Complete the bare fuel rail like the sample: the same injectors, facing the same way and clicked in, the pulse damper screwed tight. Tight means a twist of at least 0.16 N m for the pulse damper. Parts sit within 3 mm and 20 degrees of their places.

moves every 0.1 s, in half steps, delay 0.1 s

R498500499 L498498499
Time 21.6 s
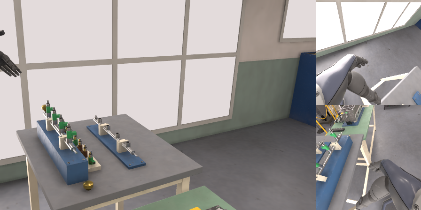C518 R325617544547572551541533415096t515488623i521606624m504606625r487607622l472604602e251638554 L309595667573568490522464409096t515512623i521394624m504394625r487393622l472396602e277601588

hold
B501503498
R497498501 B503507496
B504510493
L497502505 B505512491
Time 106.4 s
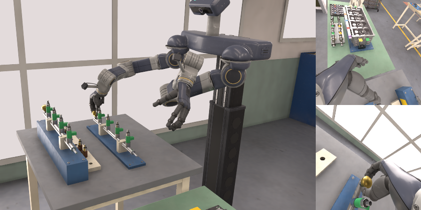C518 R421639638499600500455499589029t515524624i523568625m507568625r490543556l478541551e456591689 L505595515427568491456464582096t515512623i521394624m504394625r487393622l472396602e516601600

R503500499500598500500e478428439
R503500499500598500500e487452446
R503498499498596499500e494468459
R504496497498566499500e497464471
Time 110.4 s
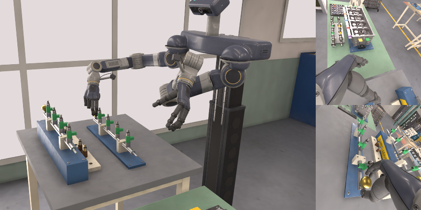C518 R421639638501600500509500400042t515518624i523576625m507576625r490540566l478539559e470584718 L505595515427568491456464582096t515512623i521394624m504394625r487393622l472396602e516600600

Rt500502500i500497500m500498500
Rt500510500i500495500m500495500
hold
Rt500504500i500495500m500495500
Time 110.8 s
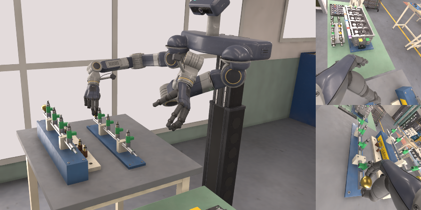C518 R421639638500600500508500400032t515524624i523571625m507572625r490540566l478539559e470584718 L505595515427568491456464582096t515512623i521394624m504394625r487393622l472396602e516600600

Rt500498500i500495500m500495500
Rt500501500i500499500m500499500
Rt500509498i500498499m499498499r500500499
Rt501517496i500495498m499496498r500500497l501500497
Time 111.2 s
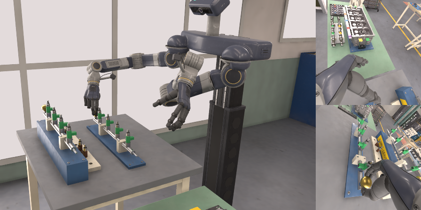C518 R421639638500600500508500400032t515523625i524570626m507570626r490540566l478539559e470583718 L505595515427568491456464582096t515512623i521394624m504394625r487393622l472396602e516600600

R503498499502502501500t501519495i499493498m500493497
R503498499502532501500r500500497
R504498497501568503500i499492499m500492498r500500497l501501498e526466536
R503498499499578502500l501501498e523442534
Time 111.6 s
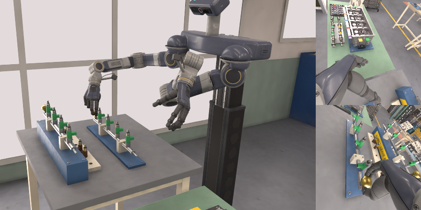C518 R421639638500600501491501400029t515525624i524569625m507569625r490540563l479539556e471583719 L505595515427568491456464582096t515512623i521394624m504394625r487393622l472396602e516600600

R503498499499568502500t502517496m499493498r500500497l500501498
R501498498500560500500r500500497l500500498
R501498498500558500500e495440497
R503500499500558500500r500501497l500501498e489442490
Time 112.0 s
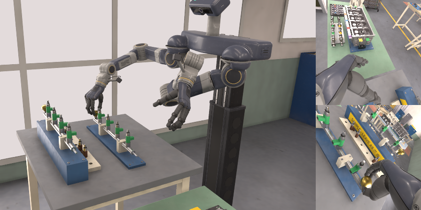C518 R421639638500600501443501418029t515525624i524569625m506569625r490540559l479540554e475571724 L505595515427568491456464582096t515512623i521394624m504394625r487393622l472396602e516600600

R503500499500558500500
R503500499500558500500
R503500499500562500500i498492498r499501499l500501499e481520484
R501500498500576500500
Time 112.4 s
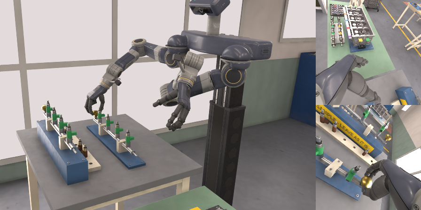C518 R421639638500600501413501450028t515526624i524569626m506569625r491541557l479541552e472564722 L505595515427568491456464582096t515512623i521394624m504394625r487393622l472396602e516600600

R500498500500592500500e455534447 Le500500500
R500498500500602500500t503517496r500502499
R500500500502606501500e441534409
R500498500502608501500e446530400
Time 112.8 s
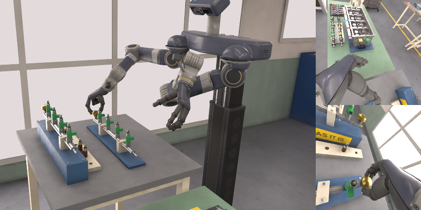C518 R421639638500600499402501518029t515525624i523569625m506569625r490542556l478542551e463571712 L505595515427568491456464582096t515512623i521394624m504394625r487393622l472396602e516600600

R502500501502610501500e456528403
R502500501503610499500e462502399
R502500501504608497500e468464405
R504500502503608499500e475448413
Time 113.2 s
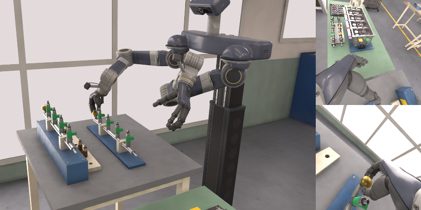C518 R421639638500600500447500585029t514525624i523568625m505569625r490543556l478542551e453575692 L505595515427568491456464582096t515512623i521394624m504394625r487393622l472396602e516600600

R503500504501608498500e487448421
R503500504501608498500e493456431
R504498502500606500500e497464440
R504498502498572499500e498480461
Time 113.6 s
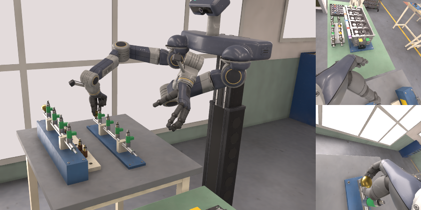C518 R421639638499600501526499597029t514525624i523568625m505569625r490543556l478542551e450564675 L505595514427568491456464582096t515512623i521394624m504394625r487393622l472396602e516600600

R504498502498528499500
hold
R504498502499502497500
hold
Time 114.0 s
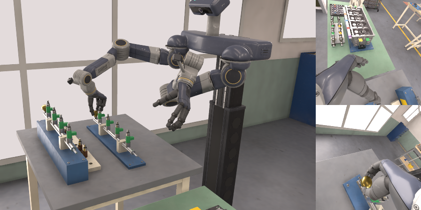C518 R421639638499600500547500589029t514525624i523568625m505569625r490543556l478542551e450561671 L505595515427568491456464582096t515512623i521394624m504394625r487393622l472396602e516601600

hold
Rt504515496i499494498m501495498
R504498502500496500500t502506499i500497500m500498500
R504498502500484500500t500499500i500501500m500501500
R504498502501470498500t500498500i500502500m500502500
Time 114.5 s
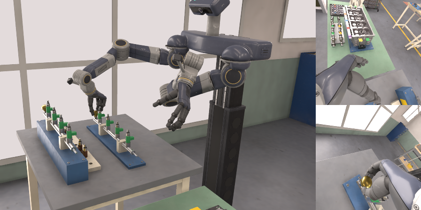C518 R421639638499600500546500589029t515525624i523569625m506569625r490543556l478542551e450561671 L505595515427568491456464582096t515512623i521394624m504394625r487393622l472396602e516601600

R502500501501440498500t499497500i500503500m500503500e504476505
R503500499498410499500t499497500i500504500m500504500
R504498500500400500500t500495500i500505500m500504500r500498504l500498502e509460527
R504496500500398500500m500503500r500499503l500499503
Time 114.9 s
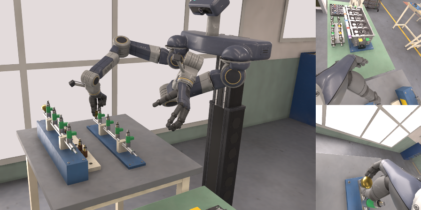C518 R420639638500600500492500600037t514520625i523573625m506573625r490543556l478542551e451554675 L505595515427568491456464582096t515512623i521394624m504394625r487393622l472396602e516601600

R504498500500398500500t501498500r500498507l501498506
R504500500500398500500m501501500r500500504e514498573
R503500499501398498500r500500504l500500503e518524600
R503500499498398499500r500500502l500500502e529538610
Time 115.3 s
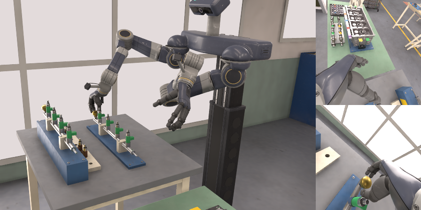C518 R421639638500600501430499571043t515518625i523576625m506575625r490541562l479540557e454550685 L505595515427568491456464582096t515512623i521394624m504394625r487393622l472396602e516601600

R502498501497400501500r500500502l500500502e541524604
R502496501499400502500
R503496499500406500500r500499501
R503498499498416499500r500499501l500499501e543498561
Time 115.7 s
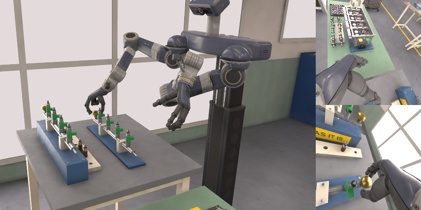C518 R421639638500600501400500500043t515518625i523576625m507575625r490541565l478540559e462554708 L505595515427568491456464582096t515512623i521394624m504394625r487393622l472396602e516601600

R500500500498428499500
R500500500498442499500r500500501
R500498500498452499500e515494515
R500496500497454501500e512508515
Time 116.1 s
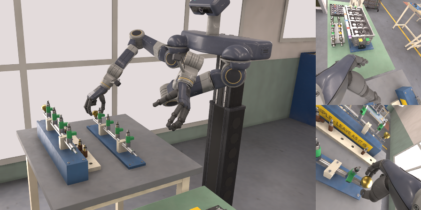C518 R421639638501600501416501446043t515518625i523576625m507575625r490540566l478539560e469551716 L505595515427568491456464582096t515512623i521394624m504394625r487393622l472396602e516600600

R500498500499454502500e508520515
R499498502500452500500e510558528
R503498499500450500500e511594531
R503498499500448500500e511608522
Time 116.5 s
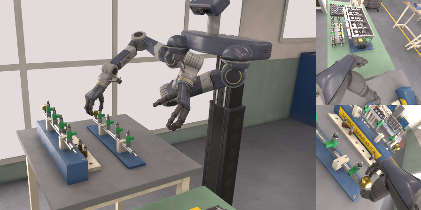C518 R421639638500600501440501420043t515518625i523576625m507575625r490541566l478539560e472557721 L505595515427568491456464582096t515512623i521394624m504394625r487393622l472396602e516601600

R503498499500446500500e504606502
R503498499500430500500e490598479
R503498499500416500500
R504500500500440500500
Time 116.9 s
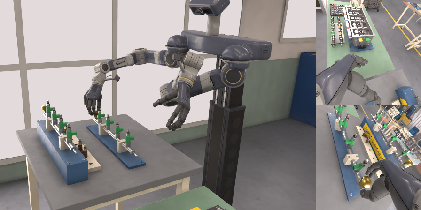C518 R421639638500600500481500402043t515518625i523576625m507575625r490541566l478539560e473580722 L505595515427568491456464582096t515512623i521394624m504394625r487393622l472396602e516601600

R503500499499476502500
R504498500
R504496500502500501500
hold
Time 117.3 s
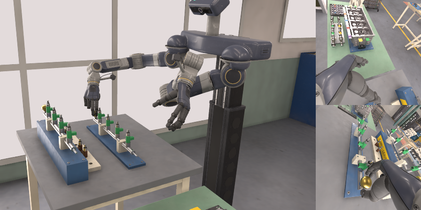C518 R421639638500600499509499400043t515518625i523576625m507575625r490541566l478539560e470584718 L505595515427568491456464582096t515512623i521394624m504394625r487393622l472396602e516601600

Rt500503500i500498500m500498500
Rt500506500i500495500m500495500
hold
Rt500505500i500495500m500495500
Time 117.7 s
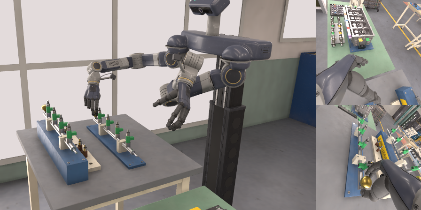C518 R421639638500600500508500400036t515521625i523572625m507572625r490541566l478539560e470583718 L505595515427568491456464582096t515512623i521394624m504394625r487393622l472396602e516601600

Rt500505500i500495500m500495500
Rt500501500i500499500m499500500
Rt500508498i500497499m500497499r500500499l501501499
Rt501514496i499494498m500495498r500500497l501500497
R503500499500502500500t501518495i499492498m500493497
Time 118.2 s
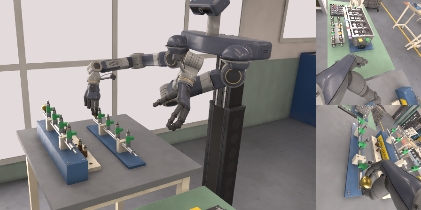C518 R421639638500600500508500400031t515524625i524570625m506569625r490541566l479539559e470583718 L505595515427568491456464582096t515512623i521394624m504394625r487393622l472396602e516601600

R503500499500532500500r500500497l501500497
R503498499502568501500t501517496i499491498m499492498r500500497l501501497e526468536
R503498499502578501500t502517496e521442533
R502498501499570502500r500500497l500500498
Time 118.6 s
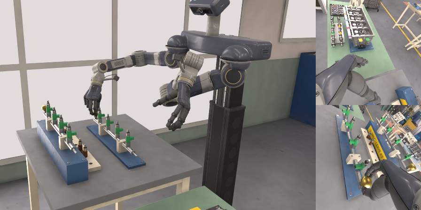C518 R421639638500600501468501405029t515525624i524569625m506569625r490540561l479540555e474577723 L505595515427568491456464582096t515512623i521394624m504394625r487393622l472396602e516601600

R502500501499562502500r500500497l500500498e504440509
R502500501500558500500e492434494
R503500499500558500500r500501497l500501498
R503500499500558500500
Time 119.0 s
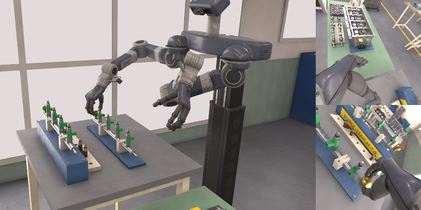C518 R421639638500600501434501425029t515525624i524569625m506568625r490540559l479540553e474566724 L505595515427568491456464582096t515512623i521394624m504394625r487393622l472396602e516601600

R503500499498558499500
R503500499500564500500r499501499l500501499e480522483
R502500501500578500500
R500500500500592500500e453534444 Le501500498
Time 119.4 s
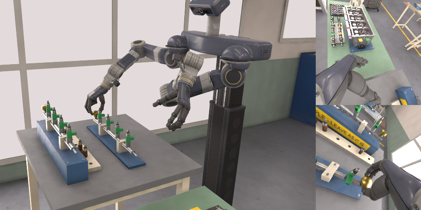C518 R421639638500600500407500464029t515525624i524569625m506568625r490542557l479541552e471566721 L505595515427568491456464582096t515512623i521394624m504394625r487393622l472396602e516601600

R500500500502602501500r500501499
R500500500502608501500e441534409
R502498501500608500500e449528404
R502500501502608501500e458528404
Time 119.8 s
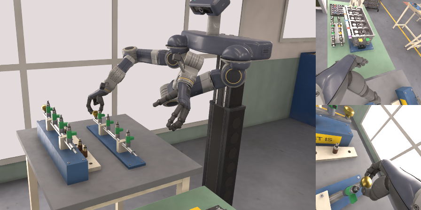C518 R421639638500600499413500549029t514524624i524568625m506568625r490543556l478541551e457575701 L505595515427568491456464582096t515512623i521394624m504394625r487393622l472396602e516601600

R502500501503610499500e462500399
R504500502501610498500e469464407
R504500502501608498500e476446416
R504500502501608498500e487446421
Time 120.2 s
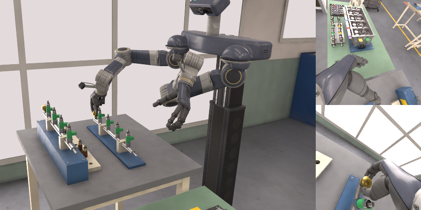C518 R421639638499600500468500595029t514524624i524568625m506568625r490543556l478541551e452573686 L505595515427568491456464582096t515512623i521394624m504394625r487393622l472396602e516601600

R504500502501608498500e493456431
R504500502500604500500e499464445
R502498501498568499500e500482466
R503498499
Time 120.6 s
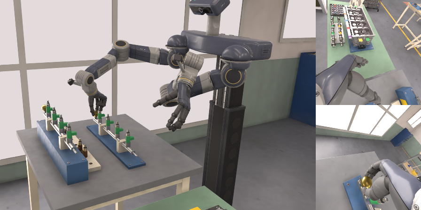C518 R421639638499600501542499591028t514524624i524568625m506568625r490543556l478541551e450562672 L505595514427568491456464582096t515512623i521394624m504394625r487393622l472396602e516601600

Rt505518495m501493497
hold
R504498500500502500500t504514497i499494499m500494498
R502498501500500500500t501505499i500498499m499498499
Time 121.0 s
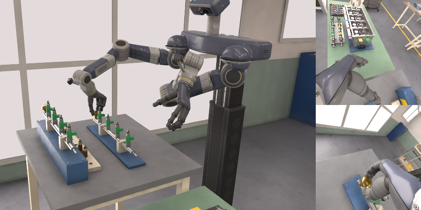C518 R421639638500600500547500588029t515524624i524568625m506568625r490543556l478541551e450562671 L505595515427568491456464582096t515512623i521394624m504394625r487393622l472396602e516601600

Rt499499500i500501500m499500500
R502498501500488500500t499498500i500502500m500502500
R504498502500470500500t499497500i500503500m500503500
R504500500500440500500t499496500i500504500m500504500e503476504
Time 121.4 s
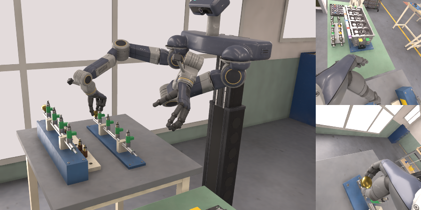C518 R421639638500600500540500592033t514522624i524570625m506570625r490543556l478541551e450562671 L505595515427568491456464582096t515512623i521394624m504394625r487393622l472396602e516601600

R503498499500414500500t500495500i500505500m500505500r500498503l500499503
R503496499500402500500t501496500r500498506e508460524
R504498500500398500500t501498500r500499505l501497504
R504498500500398500500t501500500r500500503l501499505e515460541
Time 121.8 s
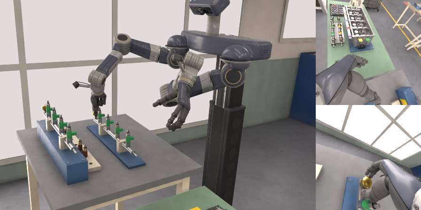C518 R420639638500600500475500597043t514517624i524575625m506575625r490541560l478540554e451554675 L505595515427568491456464582096t515512623i521394624m504394625r487393622l472396602e516601600

R504500502500398500500m501501500r500500502e516482565
R504500500501398498500r500500502e516526594
R503498499498398499500r500500502l500500502e527538613
R500498500497398501500r500500502e540532611
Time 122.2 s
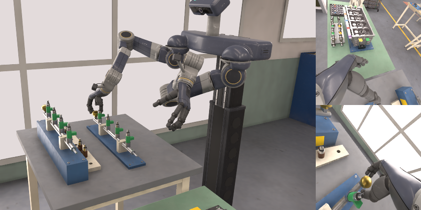C518 R421639638501600501413500549043t515518624i524575625m507576625r490541563l479539558e455552690 L505595515427568491456464582096t515512623i521394624m504394625r487393622l472396602e516601600

R503498499499400502500r500500502
R503498499499410502500r500500502
R502498501498422499500
R500498500498430499500e534494543
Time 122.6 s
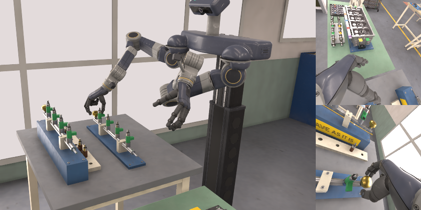C518 R421639638500600501402500478043t515518624i524575625m507576625r490541565l479539559e464554711 L505595515427568491456464582096t515512623i521394624m504394625r487393622l472396602e516601600

R500498500498440499500
R500498500498450499500e515492515
R499498502500454500500e512504515
R500498500500454500500
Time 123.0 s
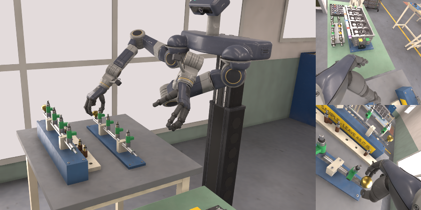C518 R421639638500600501422501438043t515518624i524575625m507576625r490541566l479539559e470551717 L505595515427568491456464582096t515512623i521394624m504394625r487393622l472396602e516601600

R500498500500454500500
R503498499499452502500e510572528
R503498499500450500500e510606528
R502498501500450500500e507604513
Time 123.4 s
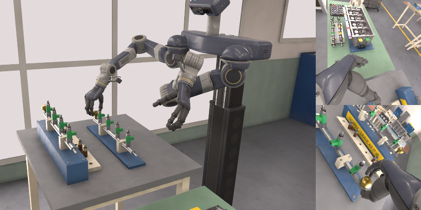C518 R421639638500600501449501414043t515518624i524575625m507576625r490541566l479539559e472559722 L505595515427568491456464582096t515512623i521394624m504394625r487393622l472396602e516601599

R503498499500440500500e499606493
R503498499500422500500e484598469
R504498500500424500500
R505500498500458500500
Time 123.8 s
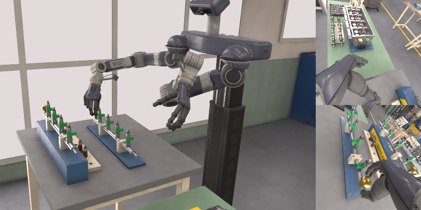C518 R421639638500600500497500400043t515518624i524575625m507576625r490541566l479539559e472582721 L505595515427568491456464582096t515512623i521394624m504394625r487393622l472396602e516601599

hold
hold
hold
Rt500505500i500494500m500494500
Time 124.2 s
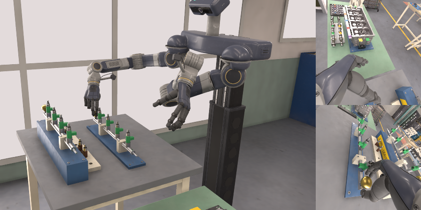C518 R421639638500600500508500400043t515518624i524575625m507576625r490541566l479539559e470584718 L505595515427568491456464582096t515512623i521394624m504394625r487393622l472396602e516601599

Ri500490500m500490500
Rt500505500i500495500m500495500
Rt500505500i500495500m500495500
Rt500501500i500501500m500501500
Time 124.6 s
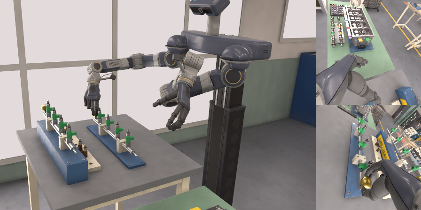C518 R421639638500600500508500400032t515522625i524569625m507569625r490541566l479539559e470584718 L505595515427568491456464582096t515512623i521394624m504394625r487393622l472396602e516601599

Rt500505499i499496499m500497499
Rt501511497i499493498m499494498r500500497l500500498
Rt501517496i499490498m499490497l501500497
R503498499500514500500t501515496r500500497
R502498501500550500500t501516496i499490498m500491497r500500497l501501497e522488527
R502498501501576503500r500500497e525458535
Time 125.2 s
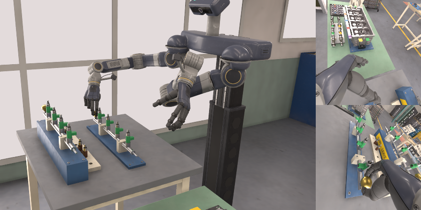C518 R421639638501600501498501400029t515524624i524567625m506568625r490541563l479539557e471584718 L505595515427568491456464582096t515512623i521394624m504394625r487393622l472396602e516601599

R502498501501576503500l500500498
R501498503500566500500t502516496r500500497l500500498e508446515
R501498503500562500500e495432502
R502500501500560500500r500501497l500501498
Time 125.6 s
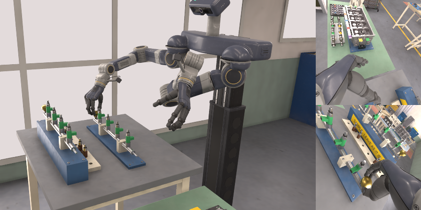C518 R421639638501600501446501416028t515524624i524567625m507568625r490540559l479540554e475574724 L505595515427568491456464582096t515512623i521394624m504394625r487393622l472396602e516601599

R504500502500560500500
R504498502502560501500
R504500502502560501500r499501499l500501499
R504500502502574501500e471526469 Le500502500
